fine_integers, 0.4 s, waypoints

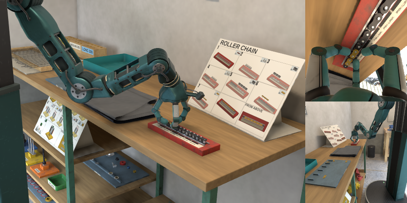R 289 -432 32, 0 0 -100, -92 39 0, 30, tips 0 -24 137, 20 12 136, -19 11 137. Base. Camera -834 -967 551, 83 45 -33, 49 -87 3
28926,-43177,3213,17375,-26166,-22,3009,0,-2446,13662,1999,1154,13612,-1948,1124,13654,0,0,0

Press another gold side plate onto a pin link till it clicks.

28902,-43185,5893,17373,-26168,-12,2977,0,-2307,13641,2017,1160,13606,-1932,1185,13648,0,5,3
